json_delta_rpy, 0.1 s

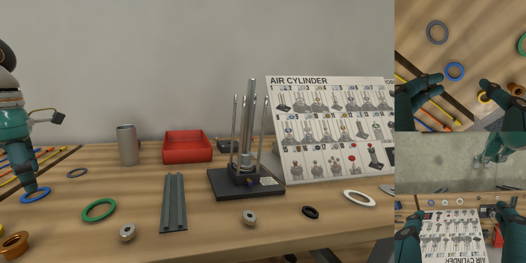R 306 -392 362, 2 0 -100, 0 100 0, 126, tips 0 -75 146, 12 74 147, -12 74 147. L 524 294 54, 1 1 -100, -75 -67 -1, 61, tips 0 43 143, 12 -35 135, -12 -35 136. Base. Head -9 17. Camera 201 -14 240, 94 -14 -30, -15 -99 0

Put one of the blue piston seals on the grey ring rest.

{"left": {"position": {"x": 2.0, "y": 2.0, "z": -8.7}, "grip": 0.44, "thumb": {"thumb_x": 0.0, "thumb_y": 0.8, "thumb_z": 1.7}}}
